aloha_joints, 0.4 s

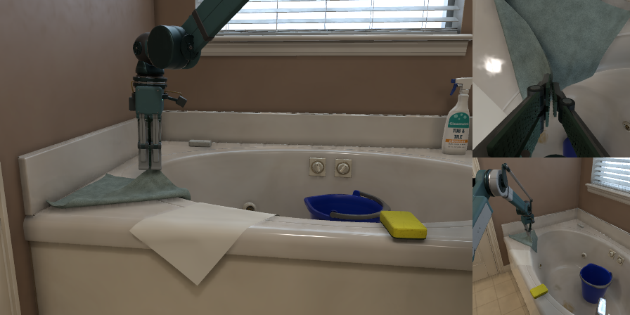R joints -12 68 124 1 88 -48, 1123 238 587, 4 3 -100, 86 -51 2, 3. Torso joints 22. Camera 130 692 847, 78 -59 -23, -60 -80 0
[-0.208, 1.189, 2.156, 0.023, 1.529, -0.833, 0.02, 0.022]

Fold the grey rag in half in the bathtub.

[-0.253, 1.016, 2.296, -0.041, 1.416, -0.961, 0.00, 0.022]
